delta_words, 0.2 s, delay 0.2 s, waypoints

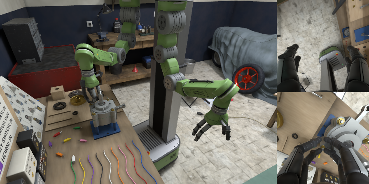R -249 481 708, 0 100 0, 85 0 -53, 4, tips 19 -10 147, 18 10 147, -18 9 146, -18 -11 147. L 340 575 535, 0 100 0, -100 0 -3, 126, tips 18 74 147, 18 -74 147, -18 -74 147, -18 74 147. Base. Camera 645, 0 52 85, 100 1 0

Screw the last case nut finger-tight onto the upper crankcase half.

R down 3 away 1 tipaway 0 open 12t500494500i500506500m500506500r500497498 L right 0 tipaway 0 B500500500
